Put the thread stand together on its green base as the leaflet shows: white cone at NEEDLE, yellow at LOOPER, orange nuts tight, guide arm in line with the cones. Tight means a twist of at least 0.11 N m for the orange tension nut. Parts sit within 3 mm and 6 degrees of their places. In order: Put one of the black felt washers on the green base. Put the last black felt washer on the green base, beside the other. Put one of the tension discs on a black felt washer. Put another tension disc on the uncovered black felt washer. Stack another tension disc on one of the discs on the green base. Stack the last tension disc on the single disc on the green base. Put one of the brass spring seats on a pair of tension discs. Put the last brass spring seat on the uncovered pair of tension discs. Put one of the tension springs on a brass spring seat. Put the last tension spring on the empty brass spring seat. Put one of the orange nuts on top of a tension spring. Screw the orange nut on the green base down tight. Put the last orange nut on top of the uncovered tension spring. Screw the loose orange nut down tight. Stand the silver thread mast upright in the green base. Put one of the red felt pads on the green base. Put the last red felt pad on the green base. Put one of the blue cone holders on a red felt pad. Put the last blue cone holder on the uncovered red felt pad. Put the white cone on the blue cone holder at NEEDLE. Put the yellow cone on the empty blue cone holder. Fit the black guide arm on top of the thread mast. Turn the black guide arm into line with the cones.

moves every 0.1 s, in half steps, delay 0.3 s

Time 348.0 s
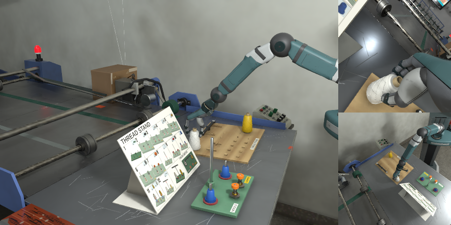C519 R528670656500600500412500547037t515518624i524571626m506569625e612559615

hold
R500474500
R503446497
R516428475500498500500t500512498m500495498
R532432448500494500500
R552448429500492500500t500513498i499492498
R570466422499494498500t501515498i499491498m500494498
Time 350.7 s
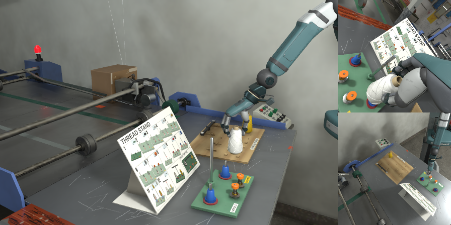C519 R558635569500600501400500494036t515518624i524570626m506569625e649518578

R424504408498484501500
R433518410499486502500
R454542425499488502500
R473564445499492502500
R490566470
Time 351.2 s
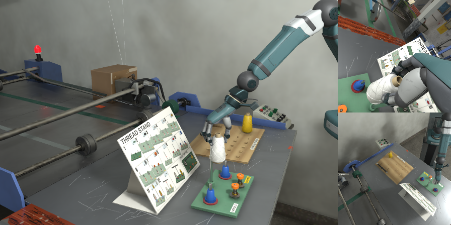C519 R539634547501600500402501480036t515518624i524570626m506569625e635525570

R497554488500498500500
R501530498
hold
hold
R500500500
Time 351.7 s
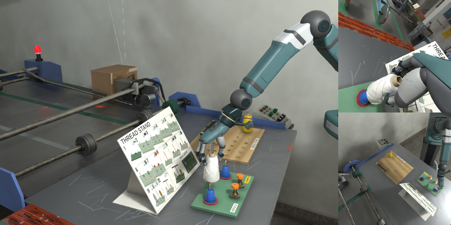C519 R534648538501600500403501475036t515518624i524570626m506569625e623535564

hold
hold
R498520499
R495542497
R495560497
R498564499
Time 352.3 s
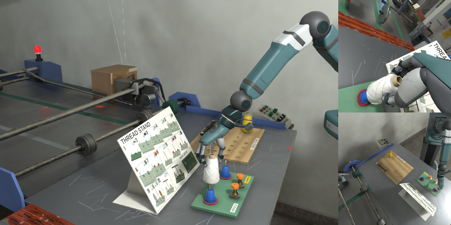C519 R533649537500600500403500475036t515518624i524570626m506569625e623535564

R502556501
R502542501
R501522502
R500508500
hold
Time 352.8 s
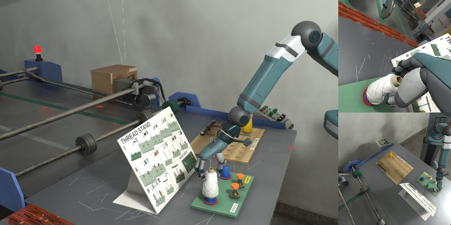C519 R533663537501600500403501475036t515518624i524570626m506569625e616543562

hold
R500502500t501513498m501495498
Rt500506499i499496499m500498499
Rt500499500i500501500m500501500
Rt500498500i500503500m499503500
